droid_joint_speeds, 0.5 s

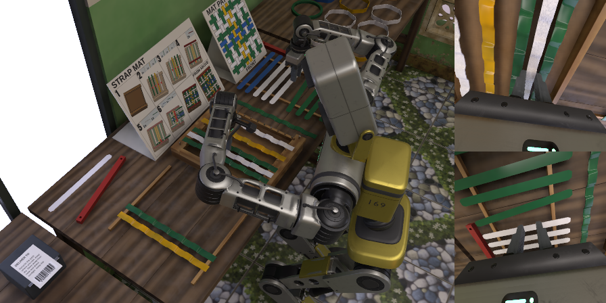R joints 95 102 -76 120 -81 107 -145, 274 -442 87, 0 0 -100, 26 97 0, 25. L joints 100 7 -90 88 99 -91 66, 409 -43 60, 0 0 -100, 26 97 0, 18. Torso joints 236. Base. Camera 83 900 1206, 21 -62 -76, -95 -32 0

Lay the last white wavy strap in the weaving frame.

[0.00, 0.00, 0.00, 0.00, 0.00, 0.00, 0.00, 0.78, -0.01, 0.00, 0.00, 0.00, -0.01, 0.01, 0.00, 0.88, 0.000, 0.000, 0.000, 0.000]
